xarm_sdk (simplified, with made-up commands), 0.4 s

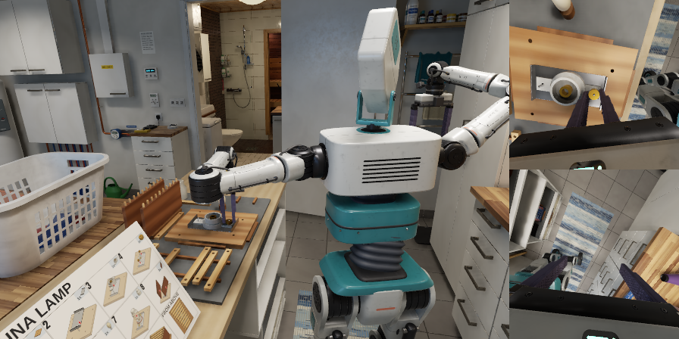R 350 -369 319, 0 0 -100, 0 -100 0, 128. L 219 473 62, 0 0 -100, -2 -100 0, 26. Base. Camera -900 454 647, 94 -7 -33, -9 -100 -3
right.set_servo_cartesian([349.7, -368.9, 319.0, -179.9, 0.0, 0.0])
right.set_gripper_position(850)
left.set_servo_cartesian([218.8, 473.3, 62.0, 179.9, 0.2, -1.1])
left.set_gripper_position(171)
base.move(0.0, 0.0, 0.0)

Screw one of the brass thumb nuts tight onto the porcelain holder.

right.set_servo_cartesian([349.6, -368.6, 319.0, -179.9, 0.0, 0.0])
left.set_servo_cartesian([218.8, 473.3, 62.0, 180.0, 0.2, -1.2])
left.set_gripper_position(270)
base.move(-0.2, 0.0, 0.0)
